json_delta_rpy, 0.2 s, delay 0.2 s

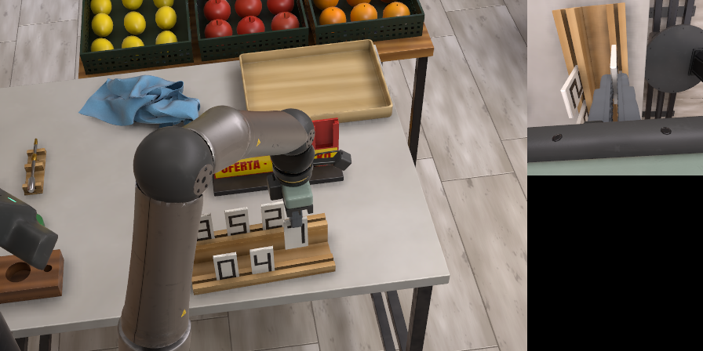R 354 -265 157, 0 -1 -100, -100 -3 0, 5. Camera -630 -139 1356, 68 -5 -74, -13 -99 -6

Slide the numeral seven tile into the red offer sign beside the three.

{"arm": {"position": {"x": 32.5, "y": 4.7, "z": 30.7}, "rotation": {"roll": -0.9, "pitch": 0.1, "yaw": -0.5}, "grip": 0.00}}
